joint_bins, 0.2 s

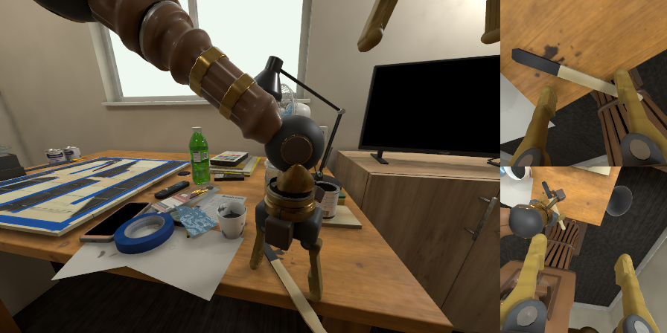R joints 168 -5 16 101 1 -65 16, 411 -127 347, 0 0 -100, 0 -100 0, 100. L joints 106 4 52 101 101 51 -112, 393 3 22, 0 0 -100, -35 -94 0, 85. Torso joints 331. Camera 179 17 269, 94 18 -30, 19 -98 0

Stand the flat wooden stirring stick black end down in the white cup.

128 128 128 128 128 128 128 255 133 125 128 131 129 127 154 179 128
